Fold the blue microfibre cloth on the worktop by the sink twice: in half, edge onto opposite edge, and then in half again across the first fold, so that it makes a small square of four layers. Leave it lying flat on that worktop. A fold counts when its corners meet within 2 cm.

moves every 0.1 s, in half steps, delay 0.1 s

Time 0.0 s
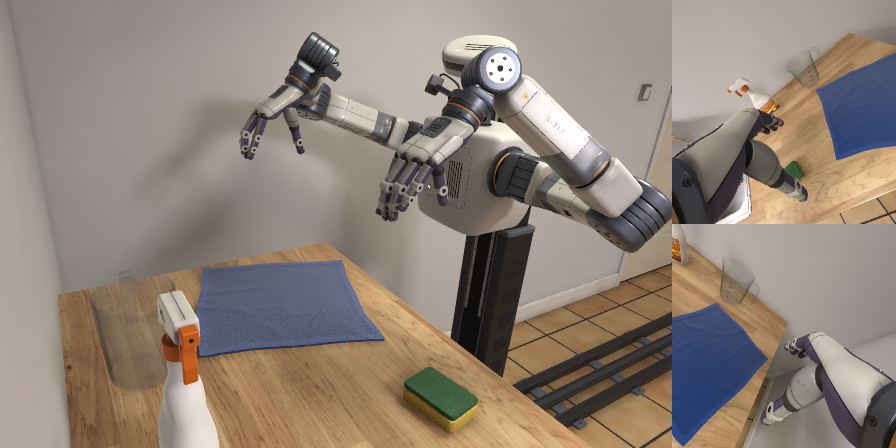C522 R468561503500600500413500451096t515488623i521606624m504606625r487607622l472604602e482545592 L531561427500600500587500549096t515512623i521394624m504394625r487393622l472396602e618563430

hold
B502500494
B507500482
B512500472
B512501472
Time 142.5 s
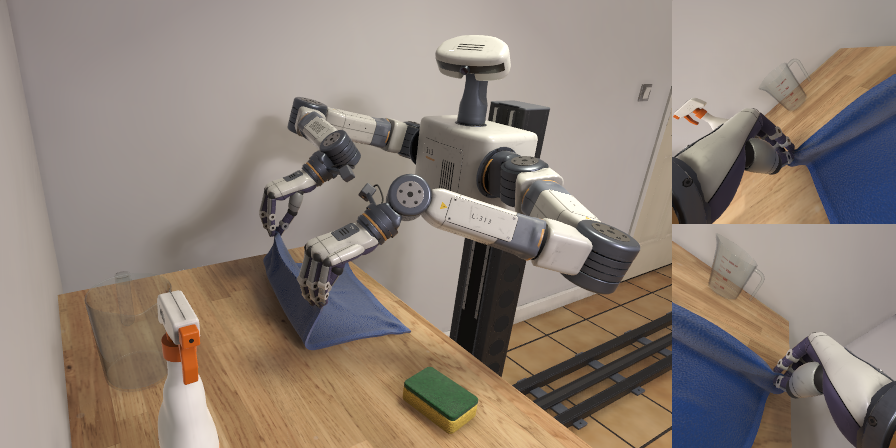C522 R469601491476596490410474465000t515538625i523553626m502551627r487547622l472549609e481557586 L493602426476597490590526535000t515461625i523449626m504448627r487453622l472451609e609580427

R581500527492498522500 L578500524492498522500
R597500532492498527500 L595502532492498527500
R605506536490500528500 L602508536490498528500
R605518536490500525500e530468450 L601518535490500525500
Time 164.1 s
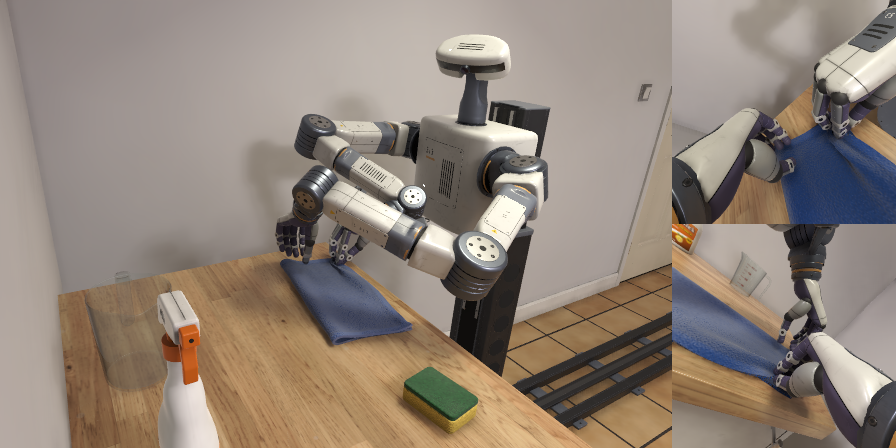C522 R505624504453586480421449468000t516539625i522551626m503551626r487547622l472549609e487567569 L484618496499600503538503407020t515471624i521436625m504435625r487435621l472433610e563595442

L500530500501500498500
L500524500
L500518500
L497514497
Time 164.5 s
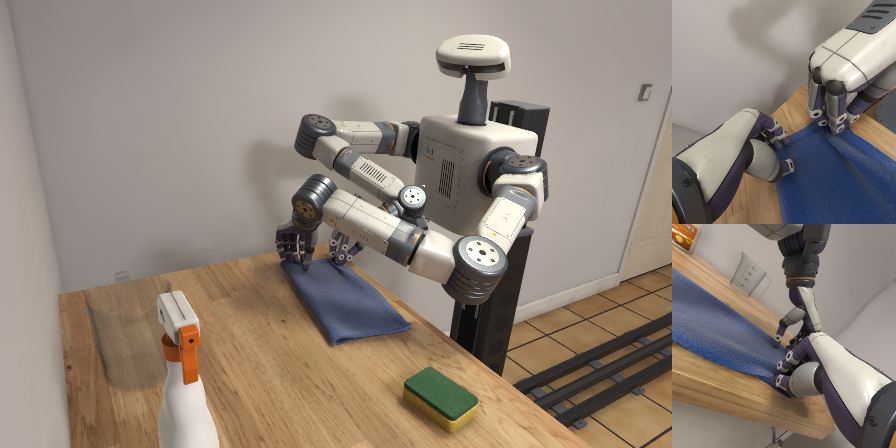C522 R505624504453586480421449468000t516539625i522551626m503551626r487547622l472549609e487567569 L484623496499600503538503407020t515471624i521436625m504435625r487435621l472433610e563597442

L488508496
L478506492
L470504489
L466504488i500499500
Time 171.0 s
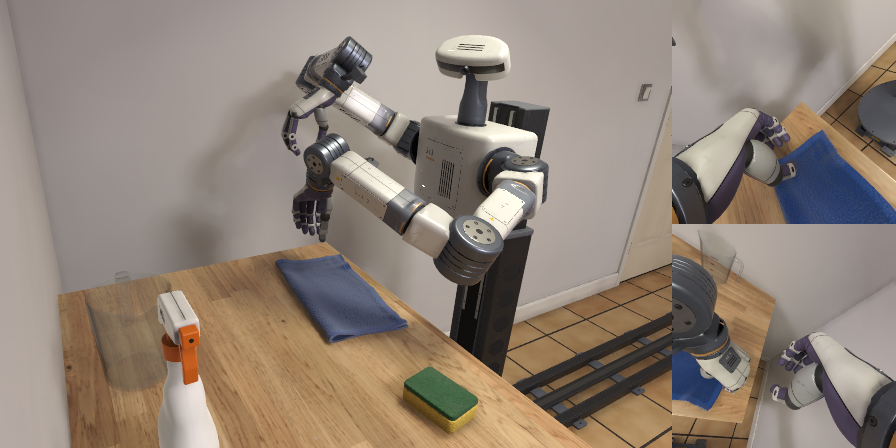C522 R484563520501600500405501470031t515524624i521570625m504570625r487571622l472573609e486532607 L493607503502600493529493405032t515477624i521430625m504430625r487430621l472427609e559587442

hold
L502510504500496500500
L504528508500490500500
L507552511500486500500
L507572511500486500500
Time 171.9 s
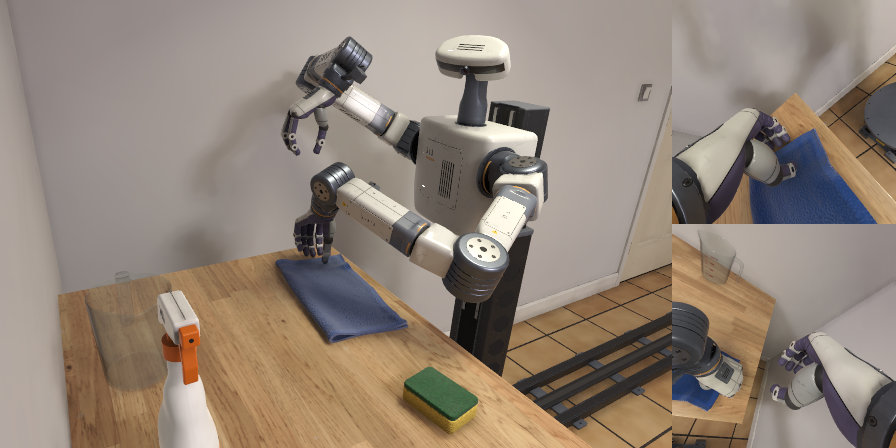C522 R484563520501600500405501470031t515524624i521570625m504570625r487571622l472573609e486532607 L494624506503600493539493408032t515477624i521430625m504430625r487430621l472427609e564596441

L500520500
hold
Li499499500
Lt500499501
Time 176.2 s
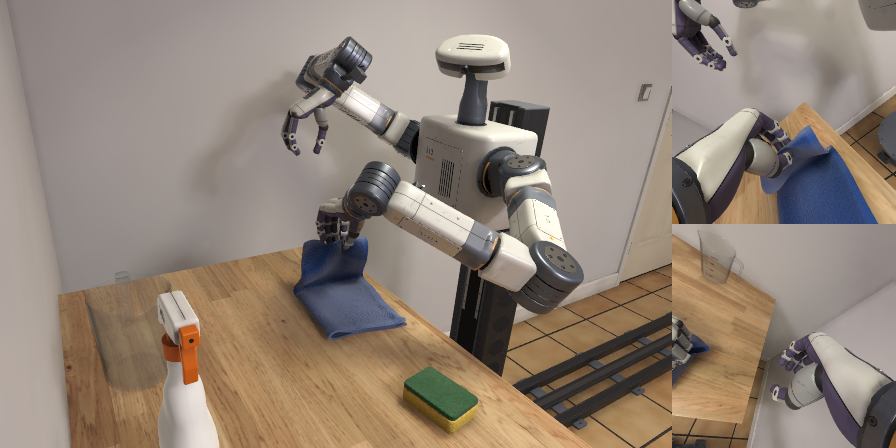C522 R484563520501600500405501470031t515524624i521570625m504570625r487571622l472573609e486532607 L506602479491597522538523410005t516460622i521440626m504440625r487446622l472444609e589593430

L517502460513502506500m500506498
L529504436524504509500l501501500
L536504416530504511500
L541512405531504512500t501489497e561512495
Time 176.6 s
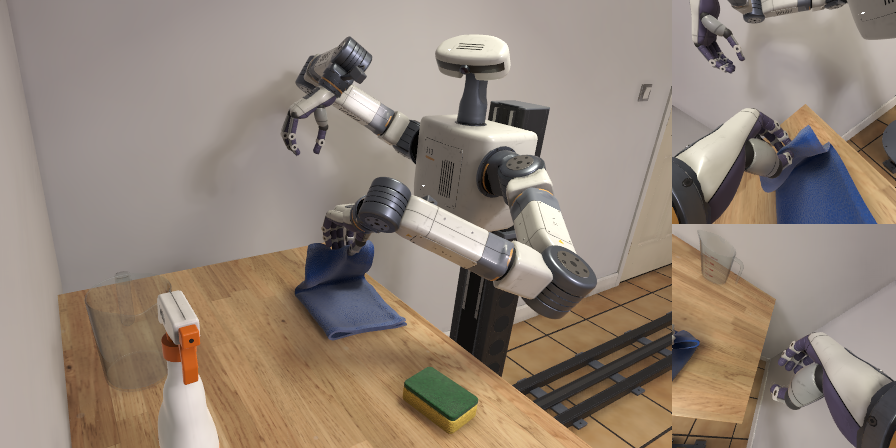C522 R484563520501600500405501470031t515524624i521570625m504570625r487571622l472573609e486532607 L511602468486593535534538414004t516460622i521440626m503441626r487446622l473444609e598596429

L542524403530504511500t501489496e552512499
L536544414527504508500i499511496r500501500e542516503
L529556431522502508500m501507497l500501500
L519560454
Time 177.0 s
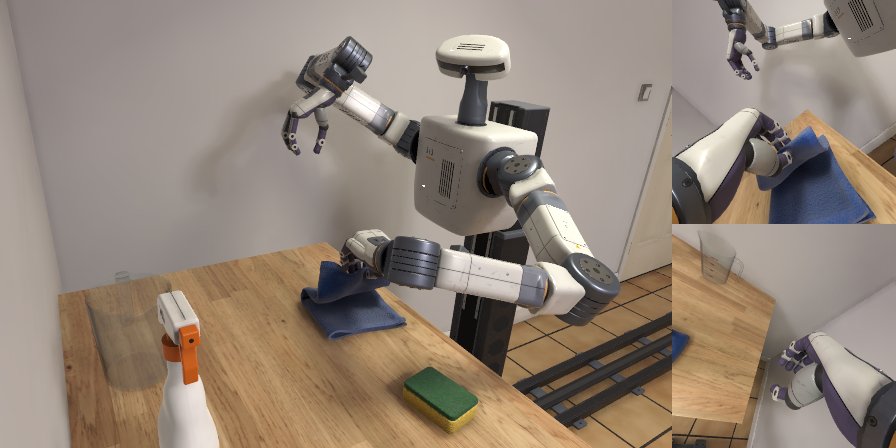C522 R484563520501600500405501470031t515524624i521570625m504570625r487571622l472573609e486532607 L518609452481584551529555422004t516459622i521440626m504441626r487447622l473445609e606598430

L511548473506500502500
L504530488
L501512496
hold
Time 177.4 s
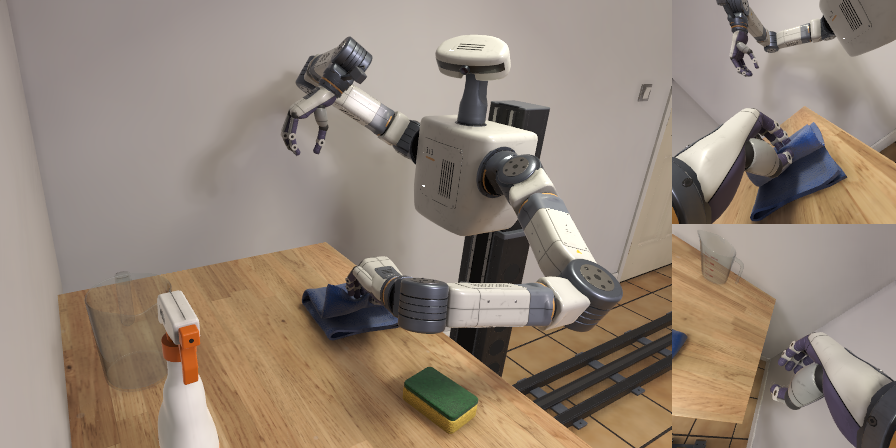C522 R484563520501600500405501470031t515524624i521570625m504570625r487571622l472573609e486532607 L520616449480582554528557423004t516459622i521440626m504441626r487447622l473446609e607601430

hold
hold
hold
hold
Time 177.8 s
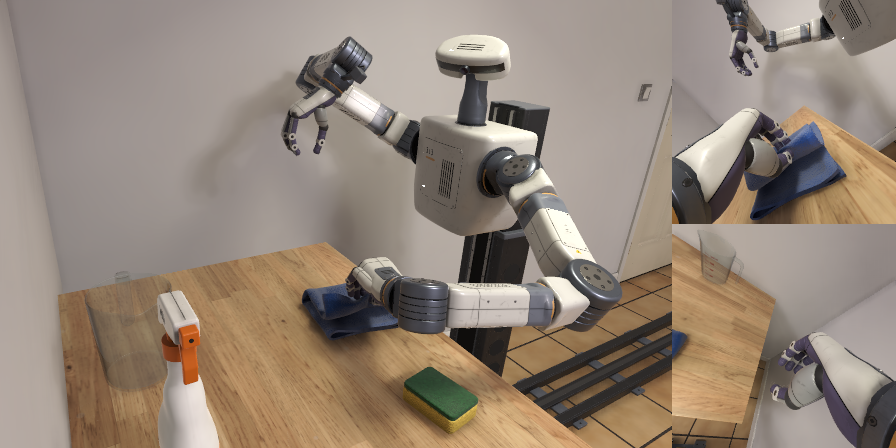C522 R484563520501600500405501470031t515524624i521570625m504570625r487571622l472573609e486532607 L520616449480582553528557423004t516459622i521440626m504441626r487447622l473446609e607601430

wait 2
L500500500500506500500
L499502502500510500500
L499504502501514498500
L497504503501514498500
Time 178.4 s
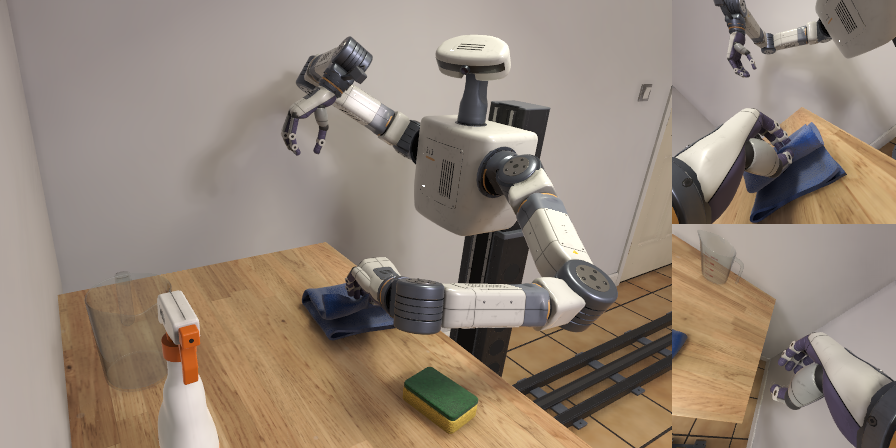C522 R484563520501600500405501470031t515524624i521570625m504570625r487571622l472573609e486532607 L520616449483582555524557422004t517459622i521440626m504441626r487447622l473446609e604601431

L496506502500516500500
L497510503500516500500
L497518503500514500500
L497524503500510500500
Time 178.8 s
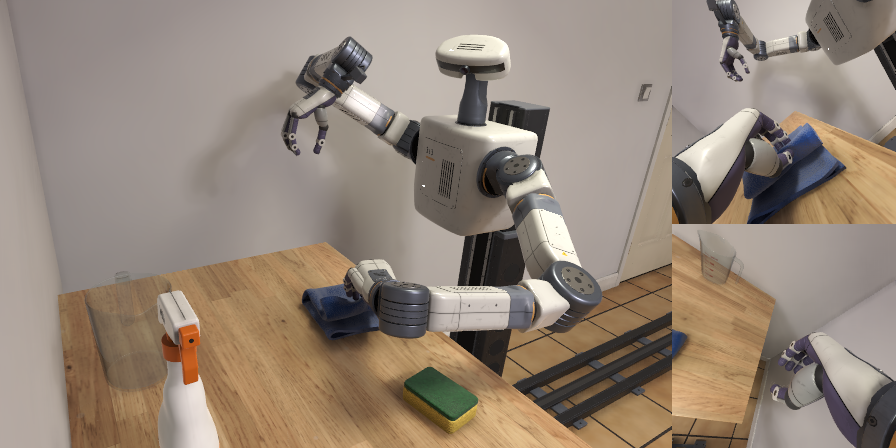C522 R484563520501600500405501470031t515524624i521570625m504570625r487571622l472573609e486532607 L519618449489582556516557420003t517459622i521439626m504441626r487447622l473446609e599603431

L499518504
hold
hold
L500500500
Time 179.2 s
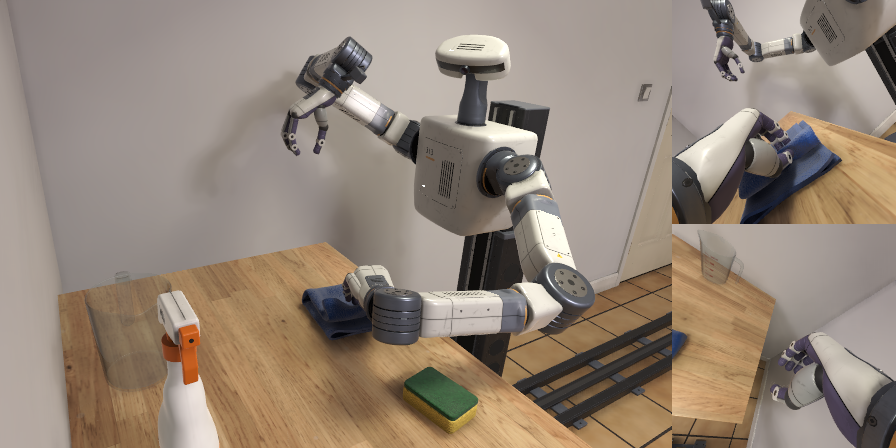C522 R484563520501600500405501470031t515524624i521570625m504570625r487571622l472573609e486532607 L519620450490582556514557419003t517459622i521439626m504441626r487447622l473446609e598604432

hold
Lt499492497i500510497m500505498r500499500l499499500
Lt499501500i500504499m500500499r500494500l499494500
Lt498510502i500497500m500494500r500491500l500489500
Lt498513502i500495499m500493499r500491500l500491500
Lt498512501i500494499m500493499r500491500l500492500
Li500496500m500497500l500495500
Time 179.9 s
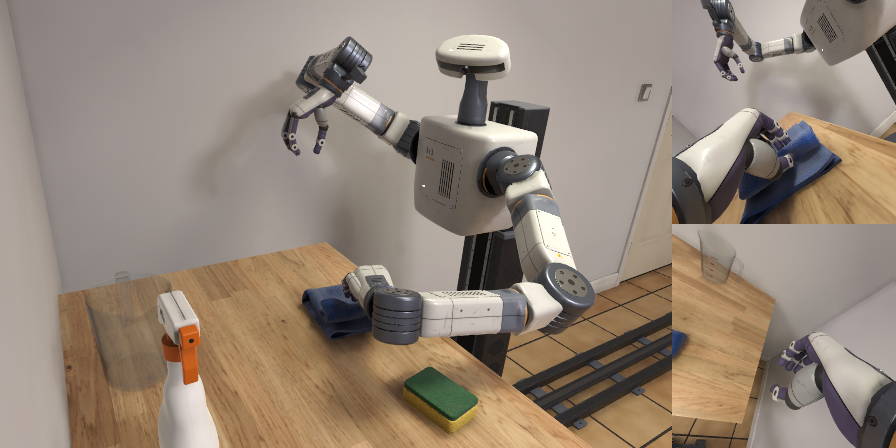C522 R484563520501600500405501470031t515524624i521570625m504570625r487571622l472573609e486532607 L519620450490582556514557419021t515471624i521435625m504434625r487437622l472435609e598604432

Lt500502500
hold
hold
Li500501500
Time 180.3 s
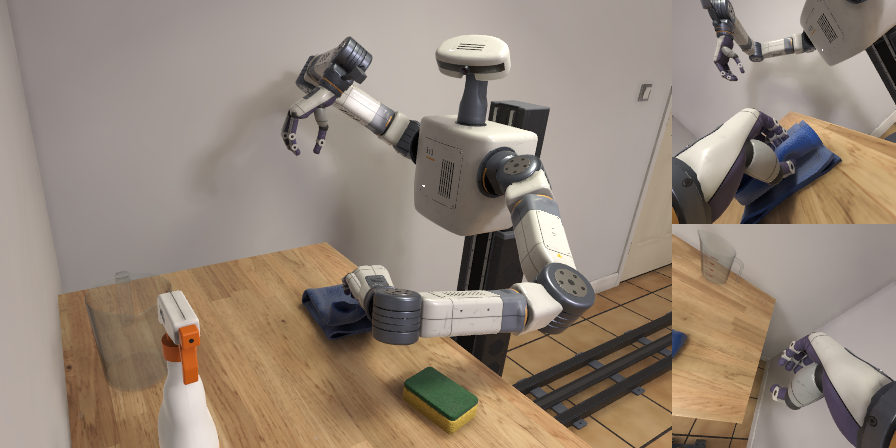C522 R484563520501600500405501470031t515524624i521570625m504570625r487571622l472573609e486532607 L519620450490582556514557419025t515473624i521433625m504433625r487433622l472432609e598604432

hold
hold
hold
hold
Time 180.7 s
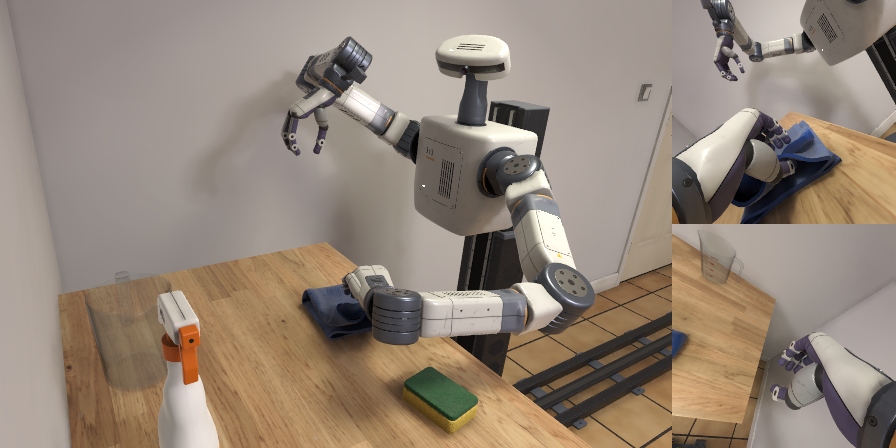C522 R484563520501600500405501470031t515524624i521570625m504570625r487571622l472573609e486532607 L519620450490582556514557419024t515473624i521434625m504433625r487433622l472432609e598604432

hold
L500498497t500501500i500498500m500499500r500498500l500498500
L503490490497496500500t500502500i500497500m500498500r500497500l500497500
L505480484491494498500t500504500i500496500m500496500r500496500l500496500
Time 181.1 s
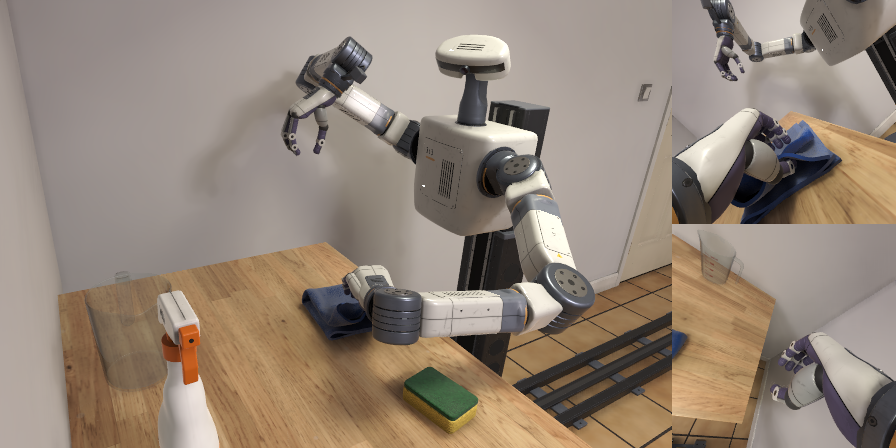C522 R484563520501600500405501470031t515524624i521570625m504570625r487571622l472573609e486532607 L519620449490582556515557419026t515474624i521432625m504433625r487432622l472430609e598603432

L509474489483490496500m500497500
L507472501475490496500i500498500m500498500r500498500l500498500
L510476510471490495500t500501500m500499500
L510480513472490493500t500502500i500498500m500498500r500498500l500498500
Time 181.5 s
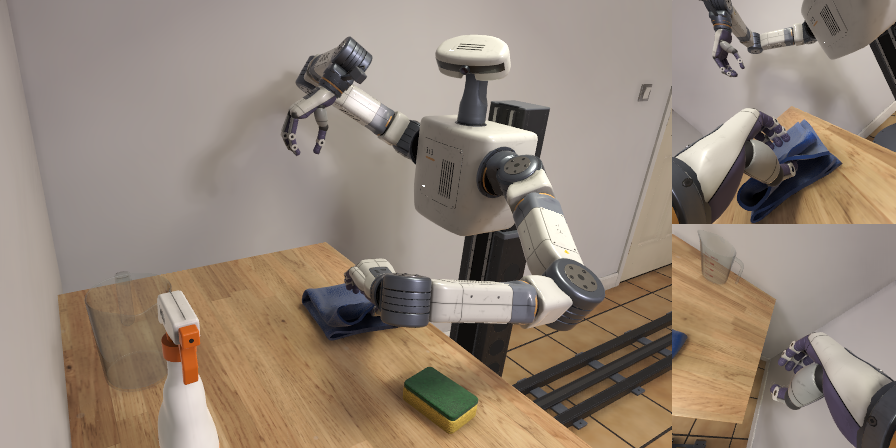C522 R484563520501600500405501470031t515524624i521570625m504570625r487571622l472573609e486532607 L521615448489590543522544413032t515477624i521429625m504429625r487429622l472427609e602599430

L510492516471490492500e526470490
L509498520471492492500t500503500i500497500m500497500r500497500l500497500
L509506528471492492500
L509510533473492492500t500502500i500498500l500498500
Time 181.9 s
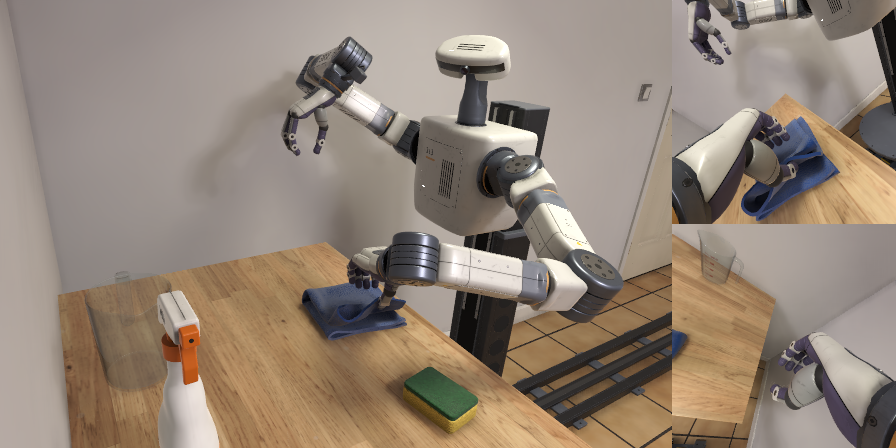C522 R484563520501600500405501470031t515524624i521570625m504570625r487571622l472573609e486532607 L523614451492596526528527408037t515479624i521427626m504427625r487426622l472425609e607594428

L509516528473490492500
L508520519472490490500
L509520502472492490500
L511518486472494490500i500501500r500504500l500504500
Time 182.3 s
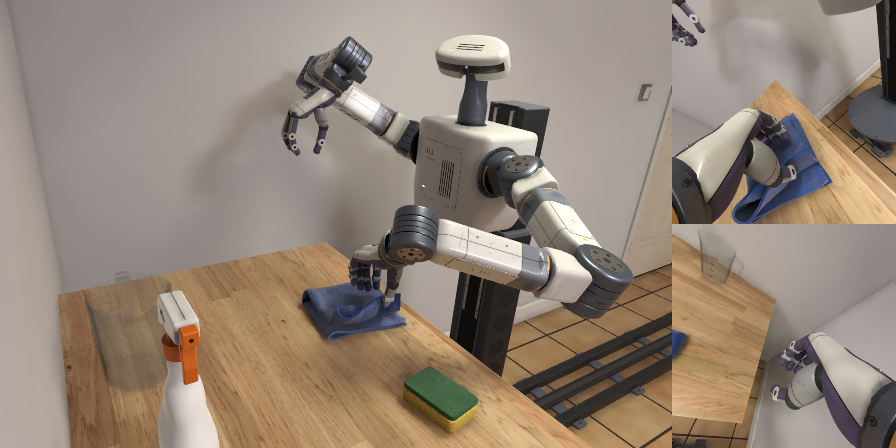C522 R484563520501600500405501470031t515524624i521570625m504570625r487571622l472573609e486532607 L524618455497600507535508407040t515480624i521426626m504426625r487425622l472424609e609592428

L521512458475496490500t501495500i500503500m500502500r500506500l500506500
L527506434478498492500t500495500i500505500m500504500r500504500l500503500
L533496421487500494500i500503500m500502500r500504500l500503500
L529488423497500497500t501490498i500506499m500504499r500504500l500504500
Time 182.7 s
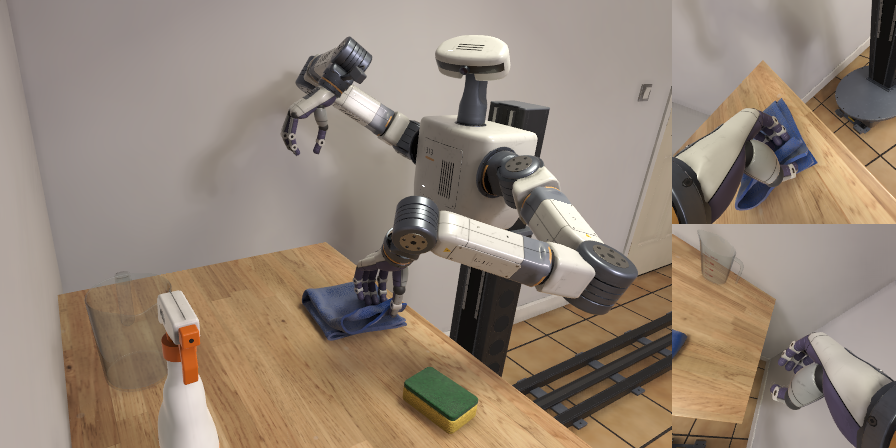C522 R484563520501600500405501470031t515524624i521570625m504570625r487571622l472573609e486532607 L529620445503600491538491408032t515476624i521429626m504429625r487430622l472428609e611590428

L517470444510496503500t501485497i500508498m500505499r500504500l500505500
L499454469519492508500t500503501i500499500m500501500r500497500l501497500
L486440486520486511500m500498501
L475432493515478507500t499510502e491486498
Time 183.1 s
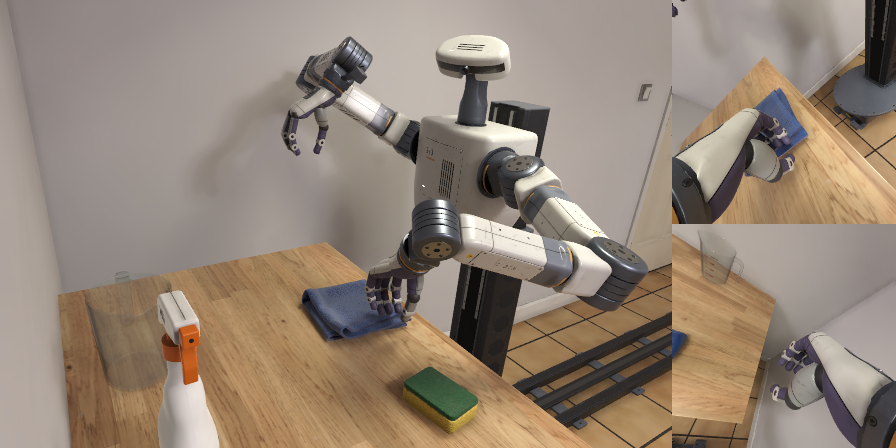C522 R484563520501600500405501470031t515524624i521570625m504570625r487571622l472573609e486532607 L531613436501600499541498409022t516470623i521433625m504432625r487432622l472430610e613588427

L470434496509472505500
L463438498504470501500
L460446499502470501500
L457452499500470500500
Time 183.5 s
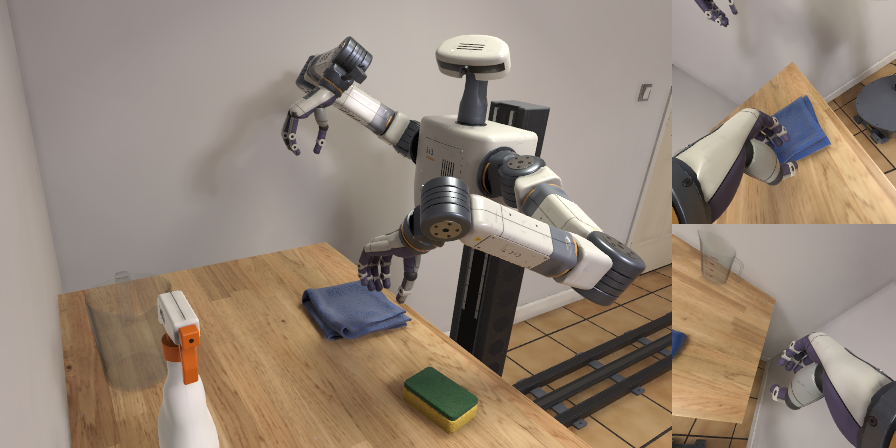C522 R484563520501600500405501470031t515524624i521570625m504570625r487571622l472573609e486532607 L525601435498600504557505418032t515476625i521430625m504430626r487429622l473427610e608585427

L457460499502468501500
L459468500500470500500
L466476501499476502500
L476482501499482502500
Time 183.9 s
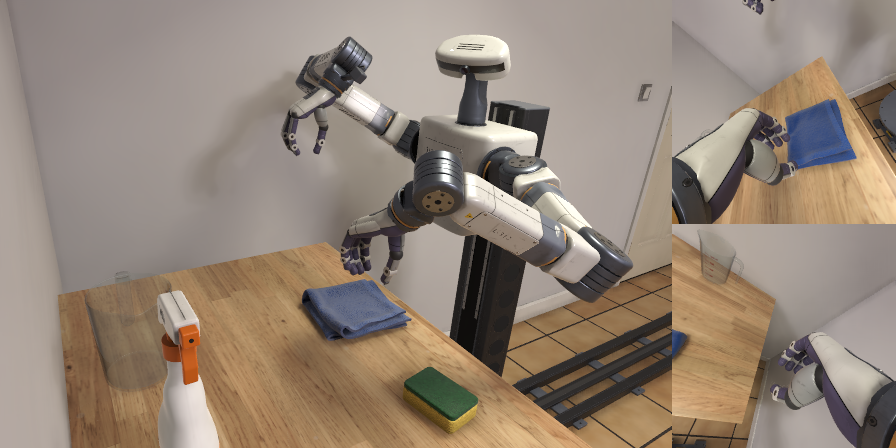C522 R484563520501600500405501470031t515524624i521570625m504570625r487571622l472573609e486532607 L517593435497600504572505431032t515476625i521430625m504430626r487429622l473427610e603584427

L489492501
hold
hold
L500500500
hold
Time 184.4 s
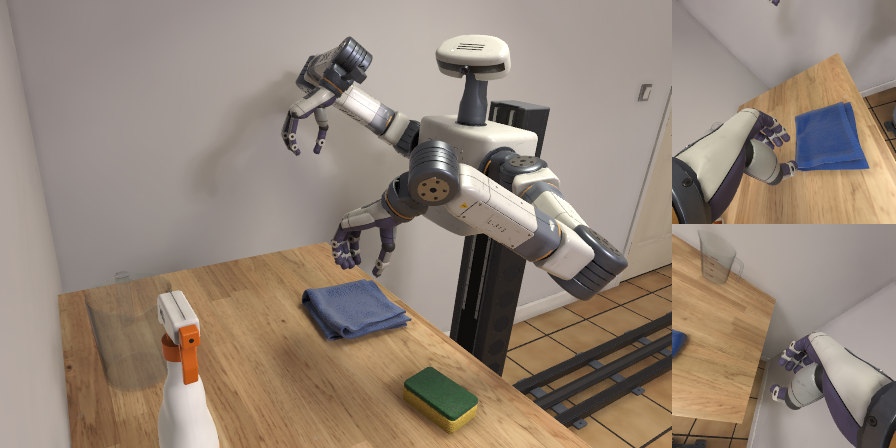C522 R484563520501600500405501470031t515524624i521570625m504570625r487571622l472573609e486532607 L515592435496600503576505435032t515476625i521430625m504430626r487429622l473427610e603584427

R501506493r500499500l500499500 L494504498500502500500i500501500m500501500r500501500l500501500
R502516481 L487510494502508501500
R506534464501496498500i500499500m500499500 L475520490503516503500t500496500r500502500l500502500
R508548445501494498500 L466528485503526503500t501491498i500503499m500502499
R512560430503492497500t500503500i500498500r500499500l500499500 L458536482503530503500t500497500i500501500r500503500l500503500
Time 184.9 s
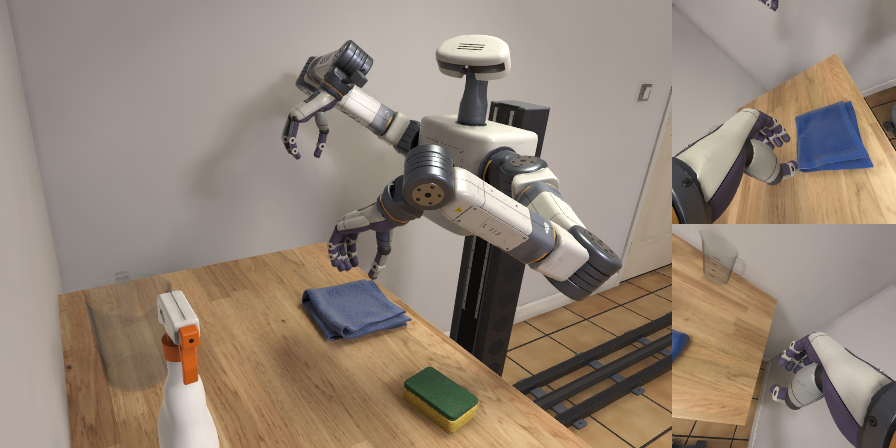C522 R485567516501600500405501469031t515524624i521570625m504570625r487570622l472572609e485534601 L512594434495600505571507430029t515475625i521431625m504430626r487431622l473428610e597585428

R513564423501492496500t500507498i500496499m500498499 L458540482503530503500t500493498i500504499m500503499
R515566420501492496500t500502500i500498500m500499500r500498500l500498500 L461542484503528503500t500502500i500499500m500500501r500503500l500503500
R515562420501492496500t500506499i500496500m500497500 L466542488503526503500t500495499i500502500m500501500
R517560419501492496500t500499500i500501500m500501500r500498500l500498500 L471542492502524501500t500501501i500502501m500503500r500502500l500503500
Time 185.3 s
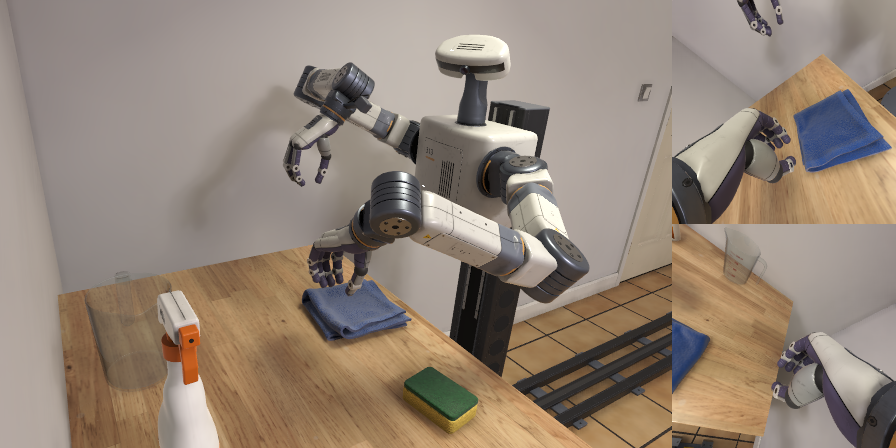C522 R488581499504600502407505463024t515528624i521566625m504568625r487569622l472571609e486540588 L503603430495599509554510416022t515470623i521433625m504432625r487434622l473432610e585587430

R515558417501492496500t500506499i500496499m500498499 L479542494500520500500m500504500
R516558416501490496500t500498501i500499500m500499500l500498500 L485542496499518502500t500501501i500504500m500504500r500502500l500503500
R516554413501490496500t500503500i500497500m500498500r500499500 L488542498500516500500t500497500i500502500m500501500r500502500e482504509
R517550411501490496500t500498501i500501501m500501501r500498500 L488542498500512500500t500498500i500503500m500502500r500502500l500502500
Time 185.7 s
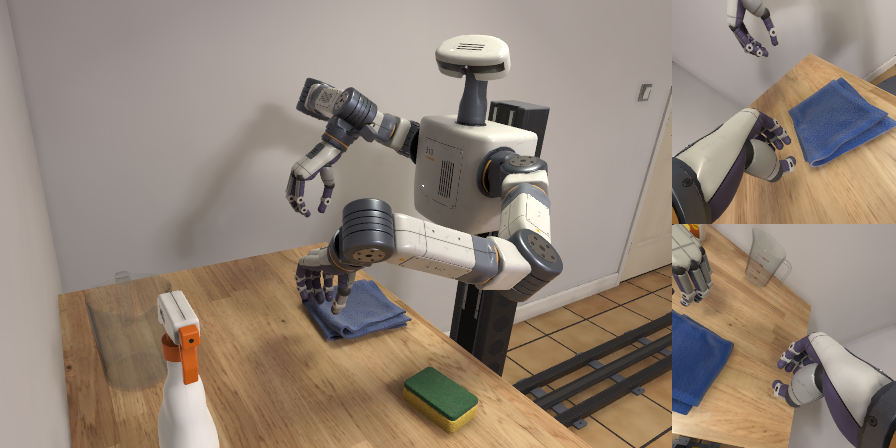C522 R491591485507600504409508458020t515530624i521564625m504566625r487567622l472569609e490546573 L500610429495599510544511411018t515469624i521437625m504436625r487436622l473434610e579589432

R516550410501490496500t500505499i500498500m500499500 L490542500500510500500t500496499i500503500r500502500
R515552417500492497500t500499500i500499500m500500501l500499500 L493544499500508500500t500501500i500501500m501500500
R514556429500494497500t500498501i500501500m500498500 L497544500t500495499i500503499m500501500
R510552446501494498500 L500536500t500501501i500499500
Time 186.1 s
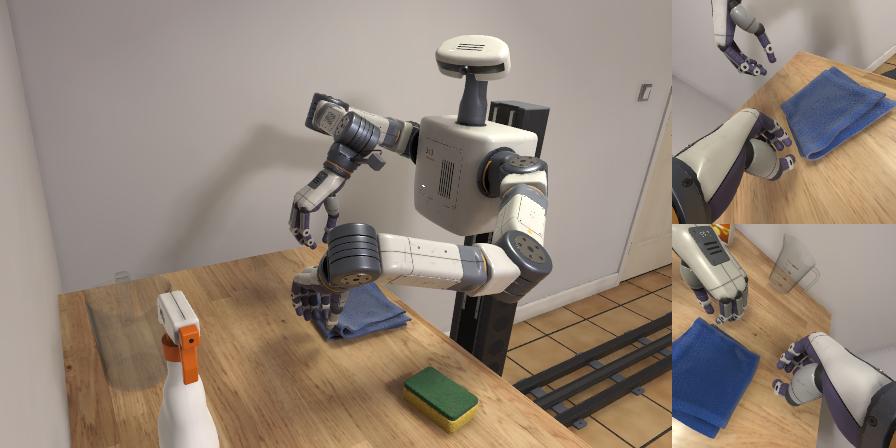C522 R494601469509599505412511453018t515532623i521563625m504566625r487566622l472568609e497553559 L498618429496599510538511408014t515467624i521439625m504437625r487438622l473436610e576591434

R507544462 L502526501
R505532478500498500500l500499500 L503518500
R504524485498498499500 L502512501
R500520490i500499500 L502512501t500501500
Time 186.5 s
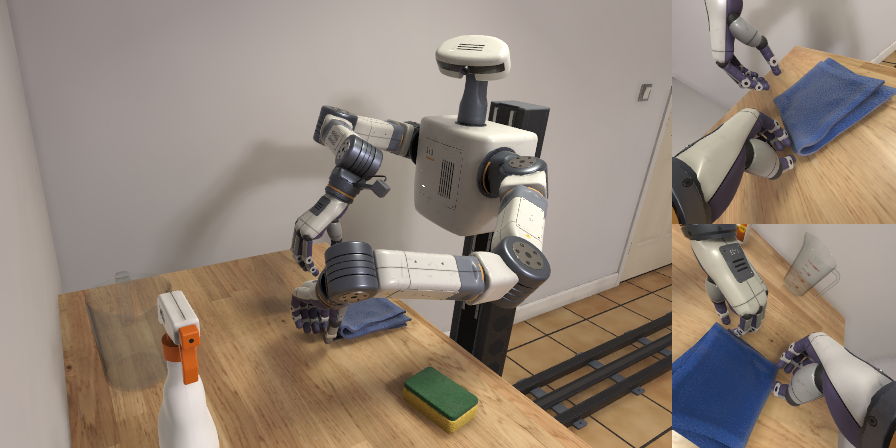C522 R496609462510599507414512451021t515529625i521565625m504565625r487565622l472567609e500558554 L498623429496599510538511408014t515467625i521438625m504438625r487438622l473436610e577593434

R502520491 L502512501
R502516491
hold
L500502500
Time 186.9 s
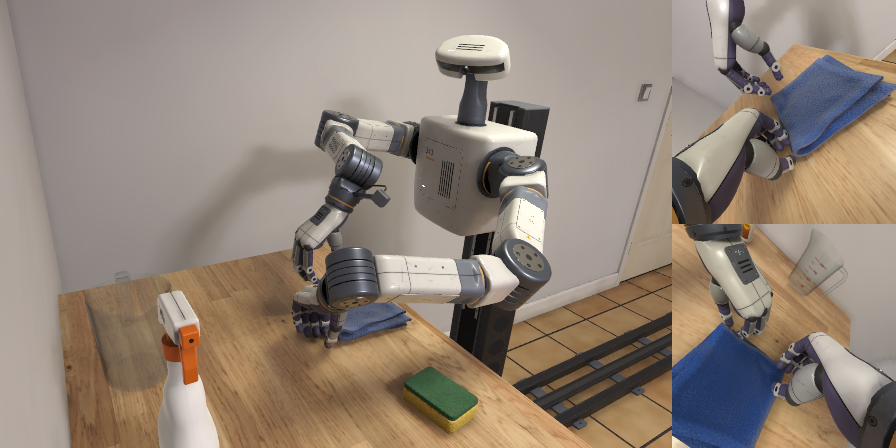C522 R496612460511599506414512450021t515529625i521564625m504565625r487565622l472567609e501560552 L499625429496599510538511408015t515468624i521438625m504438625r487438622l473436610e578594434

hold
hold
R500500500 L500496500497502500500i500501500
L500490500496502499500
L500488500494500498500
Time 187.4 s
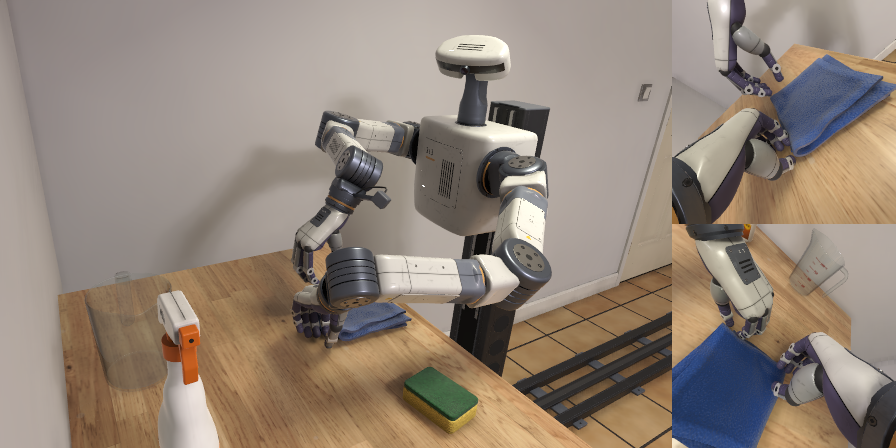C522 R496612460511599506414512450021t515529625i521564625m504565625r487565622l472567609e501560552 L499625429496600509537510408015t515468624i521438625m504438625r487438622l473436610e578593434

L503492500494500498500
L507498503
L510502503496500499500i500499500
L509508502
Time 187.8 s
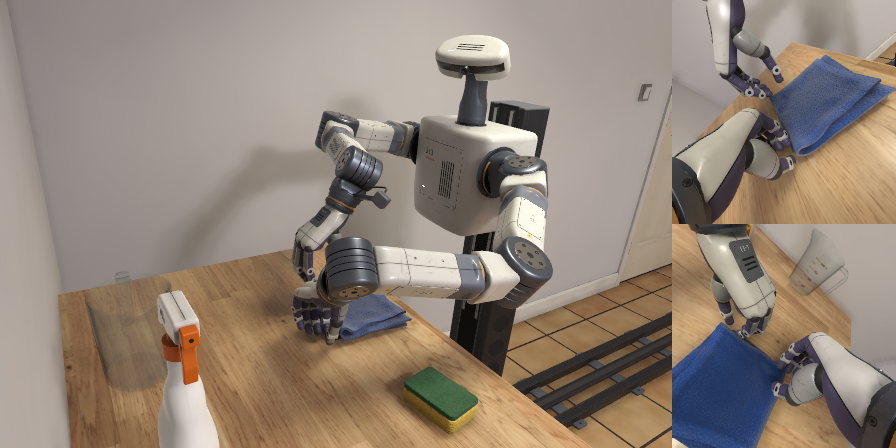C522 R496612460511599506414512450021t515529625i521564625m504565625r487565622l472567609e501560552 L500623430498600506537506407014t515468624i521439625m504438625r487438622l473436610e579593433

L506512499
hold
L500506500
hold
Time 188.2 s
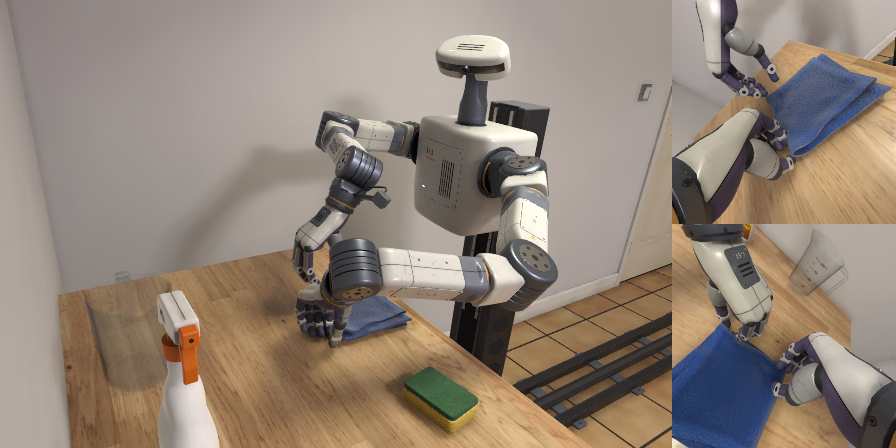C522 R496612460511599506414512450021t515529625i521564625m504565625r487565622l472567609e501560553 L500625430498600505538505408015t515468624i521438625m504438625r487438622l473436610e580594433

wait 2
L500506500498500499500
L502508501497500497500
hold
Li500500501
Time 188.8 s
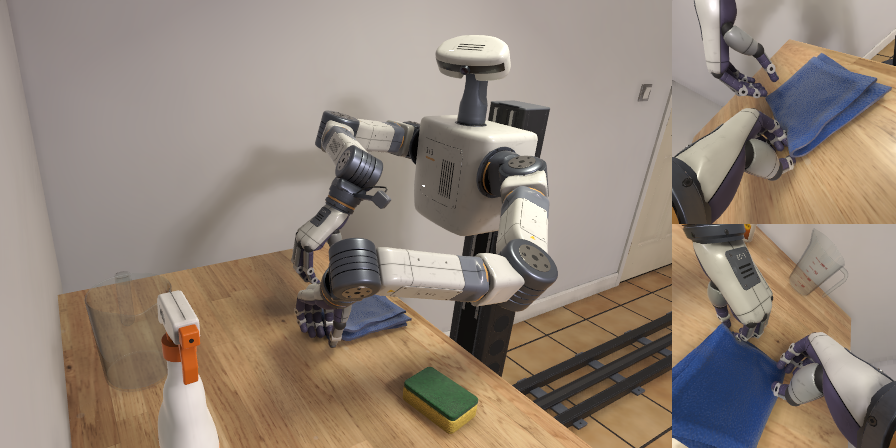C522 R496612460511599506414512450021t515529625i521564625m504565625r487565622l472567609e501560552 L501625430498600504538504407014t515468624i521439625m504438625r487438622l473436610e580594433

hold
Li500499501
hold
R500508497
R500522497e497522497 Li500498500
R501534496500502500500e497538495 Li501498500
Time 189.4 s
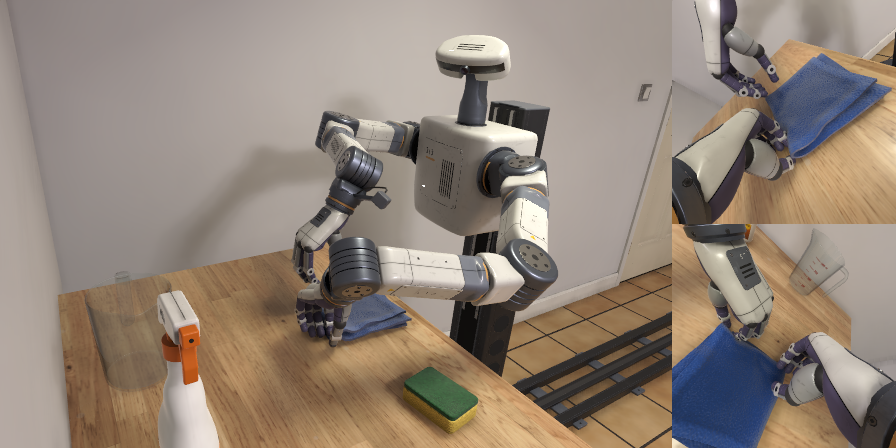C522 R496614460510599506414512450021t515529625i521564625m504565625r487565622l472567609e501561552 L501625430498600504538504407014t515468624i521440625m504438625r487438622l473436610e580594433

R503540497500504500500
R503534497500504500500 Li501498501
R501526498
R501520498500502500500
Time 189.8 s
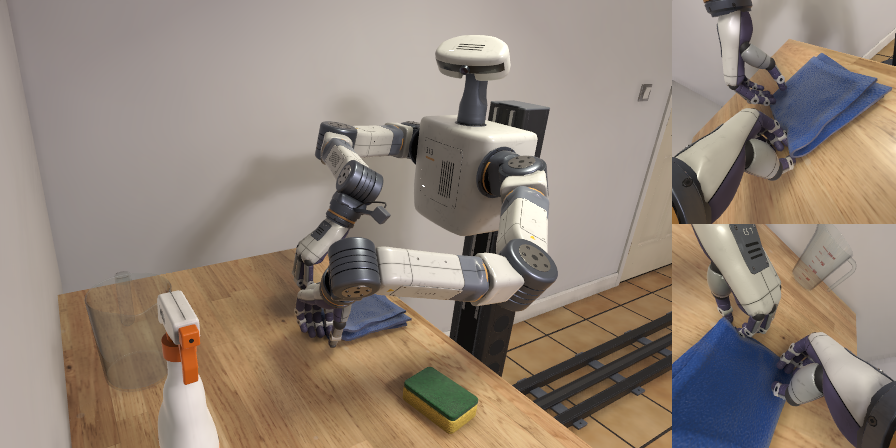C522 R496620459511599506413512452021t515529625i521564625m504565625r487565622l472567609e501567552 L500625430498600504538504408014t515468624i521439625m504438625r487438622l473436610e580594433

R500518497 Li500497501
R499516502500502500500
R495510509
R493506515i500501500
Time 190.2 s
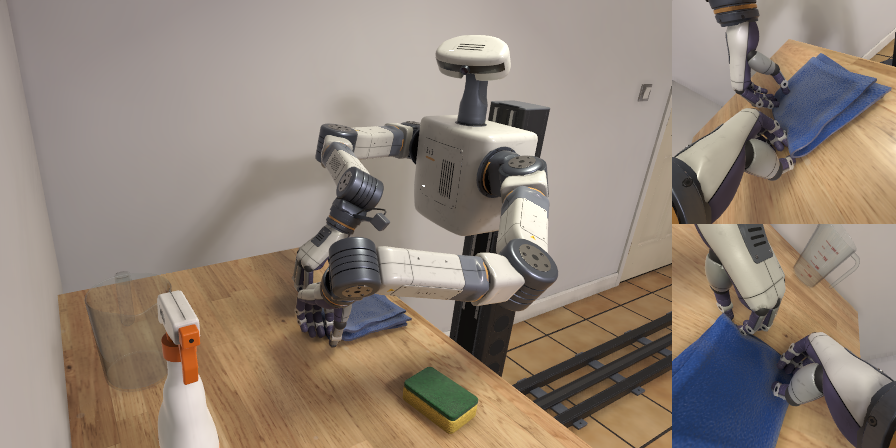C522 R496622460511599505412512453020t515529625i521564625m504564625r487565622l472567609e500568552 L501625430498600504538504408014t515468624i521439625m504438625r487438622l473436610e580594433

R489504520
R487504520
R488504521e481506521
R489504517t499501499m500501501e485510516
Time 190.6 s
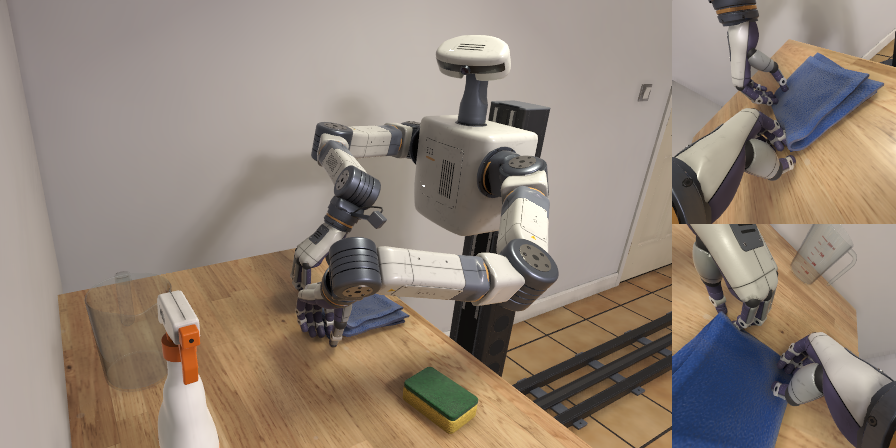C522 R495622464510599505413512453020t515529625i521564625m504564625r487565622l472567609e497568555 L501625430498600504538504407015t515468624i521438626m504438625r487438622l473436610e580594433

Re492508507
Li500498500
Rm499501501
hold
Ri499501501m499502501 Li500499500
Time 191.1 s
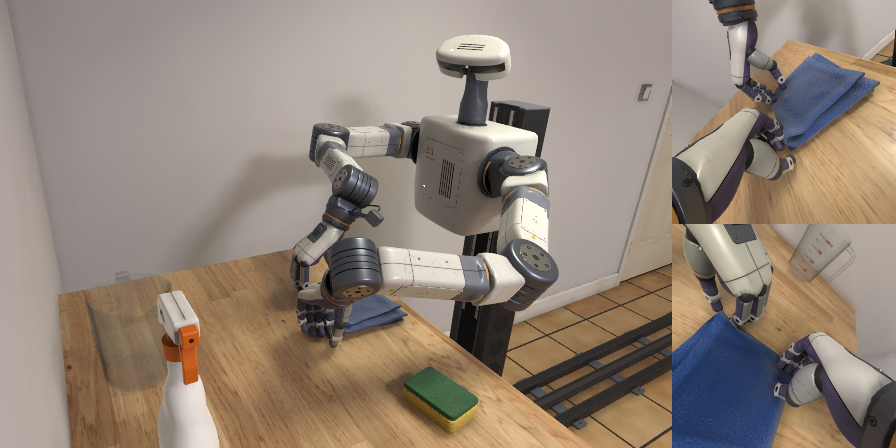C522 R494622464511599505413512453019t515530624i521564625m504564625r487565622l472567609e496568556 L501625430498600504538504407015t515468624i521437625m504438625r487438622l473436610e580594433

R495504503
R494504508t500499501 Li501500500
Ri500501500
R494502508 L497506497i500501501
R495492506502500501500 L494502495
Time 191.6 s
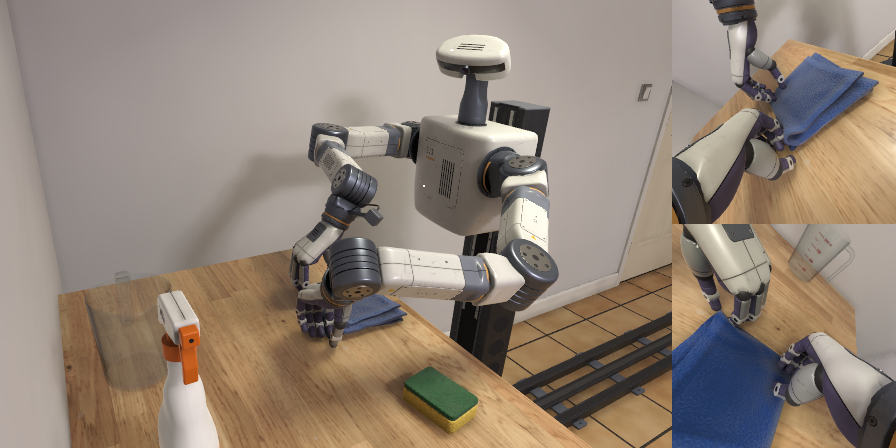C522 R494622465511599505413512453020t515529625i521564626m504564625r487565622l472567609e495568557 L501625430498600504538504407015t515468624i522437625m504438625r487438622l473436610e580594433

R496476505499500504500 L488494493r500499500
R503456505498502506500 L486480492
R512442507498502506500 L488466493497500500500t500502500i500499499m500498500r500498500l500498500
R530436517498504506500m501499500 L494454498496500499500r500498500
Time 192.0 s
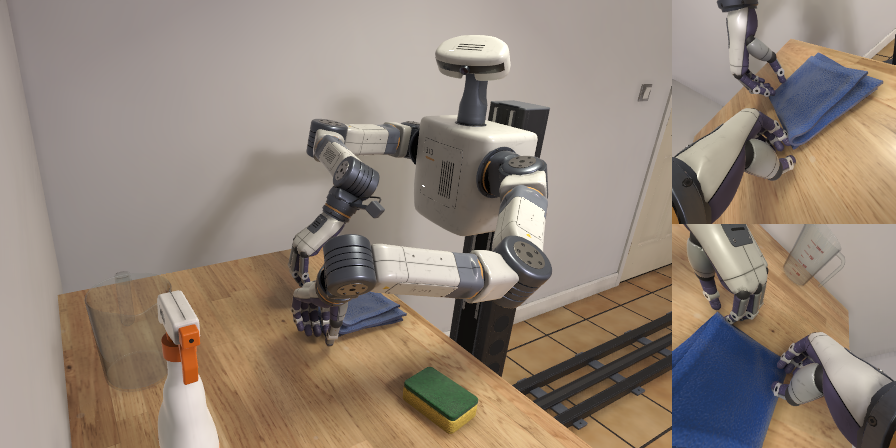C522 R494615466507600504412509453022t515529625i521565626m503566626r487565622l472567609e495564558 L498622428499600503538503407016t515468624i521438626m504438625r487437622l473436610e577591434

R546444526498508506500i500499499m501499499 L499450502494500498500t500502500m500498500r500498500l500498500
R556460532496510505500 L503452503494500498500
R562474534496510505500 L507454503494500498500t500501500m500499500
R565488531499508504500 L519460505494500498500
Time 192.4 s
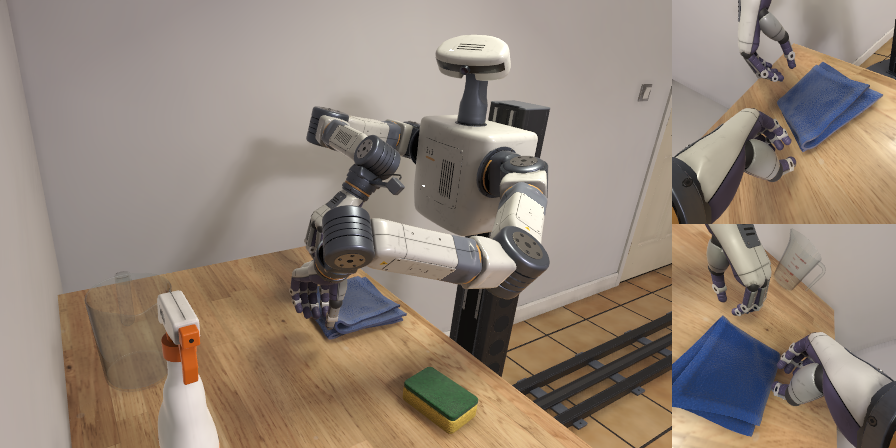C522 R504607472504600501409504458021t515529625i521564625m504564625r487565622l472567609e495557560 L499612429500600499538499407019t515470624i521436625m504436625r487435622l473434610e576587433

R564494529501506506500e507492495 L530466511493500497500e528484487
R552498521499506504500 L531476512
R539498516499504504500 L524484512496500499500
R519500508 L512494507498500499500
